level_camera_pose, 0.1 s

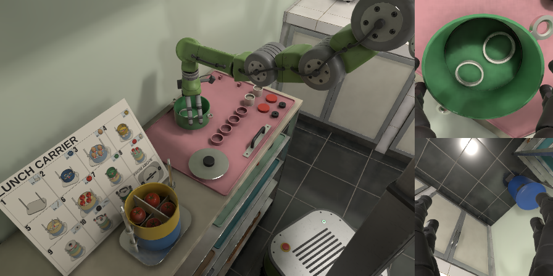R 677 658 1163, 0 100 0, -99 0 -12, 126, tips 18 -74 147, 18 74 147, -18 74 147, -18 -74 147. L -59 799 932, 0 100 0, 20 0 -98, 126, tips 19 86 139, 18 -86 139, -18 -86 139, -18 86 139. Base. Camera 859, 0 72 69, 100 0 0
R669664541500600500401500488126t500500500i500500500m500500500r500500500 L485700483500600500520500402126t500500500i500500500m500500500r500500500 B500500500

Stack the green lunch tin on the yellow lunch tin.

L485700483499600500520500402126t500499501i500499500
